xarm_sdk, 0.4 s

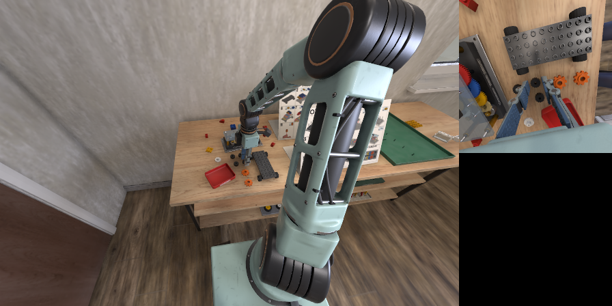R 460 -17 33, 0 -1 -100, -99 -12 0, 33. Base. Head -8 48. Camera -2 124 605, 66 -9 -74, -14 -99 0
arm.set_servo_cartesian([459.6, -16.8, 32.9, 179.7, -0.3, -83.2])
arm.set_gripper_position(201)
base.move(0.0, 0.0, 0.0)
head.move(-7.9, 47.9)

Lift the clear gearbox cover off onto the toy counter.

arm.set_servo_cartesian([469.8, -19.0, 81.4, 179.8, -0.3, -83.2])
head.move(-7.8, 47.8)
